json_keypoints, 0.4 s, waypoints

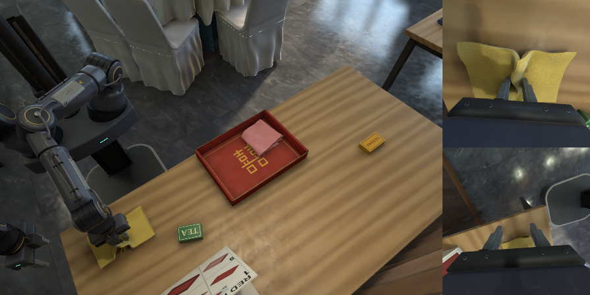R 514 -239 897, 0 1 -100, -97 25 0, 60. L 566 -46 799, 0 0 -100, 5 100 0, 24. Base. Camera 1005 157 1706, -49 26 -83, 56 82 -8
{"right": {"points": [514.4, -239.9, 1016.5, 553.0, -249.3, 896.5, 475.9, -229.1, 896.6]}, "left": {"points": [565.7, -46.2, 919.2, 567.4, -24.1, 799.2, 565.2, -68.3, 799.2]}, "base": [0.0, 0.0, 0.000]}

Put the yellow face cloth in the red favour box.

{"right": {"points": [514.7, -240.0, 1016.3, 553.3, -249.4, 896.2, 476.2, -229.1, 896.3]}, "left": {"points": [566.5, -44.8, 915.5, 567.4, -25.3, 795.5, 565.4, -65.1, 795.6]}, "base": [0.0, -0.1, 0.000]}
